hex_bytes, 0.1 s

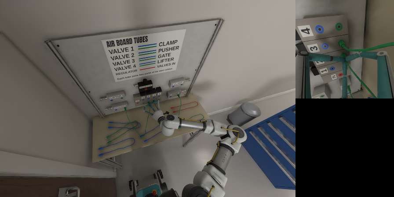R 0 748 512, -44 24 86, -48 75 -45, 4, tips 0 -7 167, 8 5 166, -7 4 166. Base. Head -16 53. Camera 868, 0 80 60, 100 0 0

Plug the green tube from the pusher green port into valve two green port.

8027FF804800800800FFF800800800800800800800800800800800800800800
